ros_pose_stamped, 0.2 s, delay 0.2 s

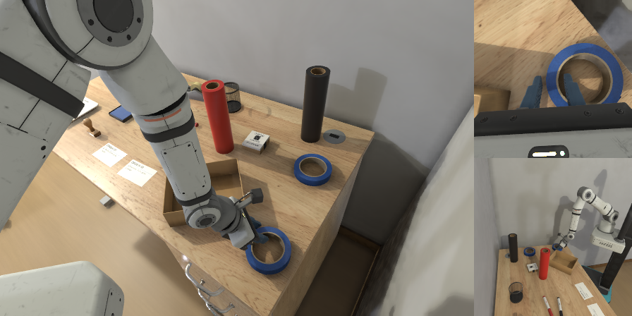R 438 321 754, 50 11 -86, 22 -98 0, 34. Camera 404 -9 1369, 2 70 -71, 98 -14 -11
pose: {position: {x: 0.4385, y: 0.3209, z: 0.7543}, orientation: {x: -0.958, y: -0.105, z: -0.265, w: 0.030}}
gripper: {position: 0.0340}

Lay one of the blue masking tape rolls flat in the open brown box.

pose: {position: {x: 0.4385, y: 0.3209, z: 0.7541}, orientation: {x: -0.958, y: -0.105, z: -0.265, w: 0.030}}
gripper: {position: 0.0017}
